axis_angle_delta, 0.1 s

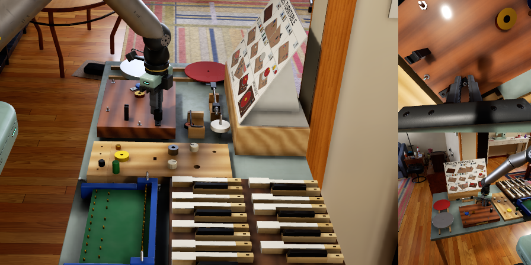R 513 268 827, 1 0 -100, 47 88 0, 13. Base. Camera 544 -1274 1673, 5 86 -51, 100 -3 5

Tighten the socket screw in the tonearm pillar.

position: 0.0 0.0 0.0; rotation: 0.01 0.18 0.98 0.2
base: 0.0 0.0 0.0
